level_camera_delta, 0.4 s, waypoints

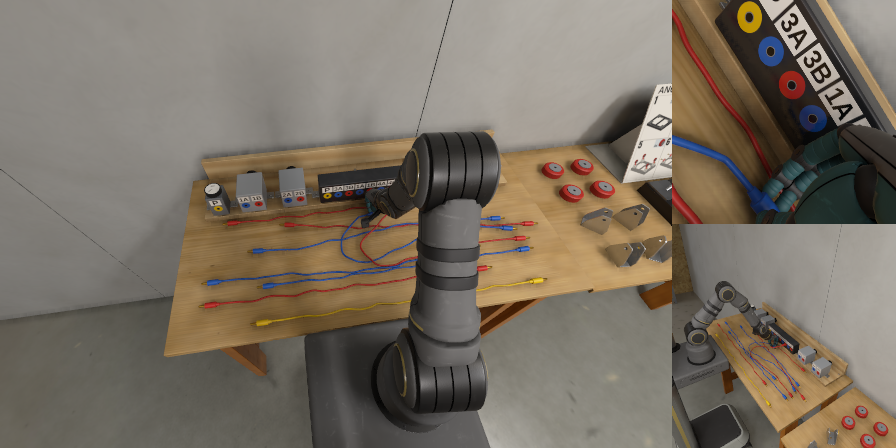R 111 688 527, 9 99 8, -31 -4 95, 7, tips 13 29 104, 20 50 105, 6 49 105. Base. Head -9 55. Camera 1554, 0 82 58, 100 0 0

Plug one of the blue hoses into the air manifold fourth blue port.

R498501498499499500493t500505499i500497499m500497499 B501500500
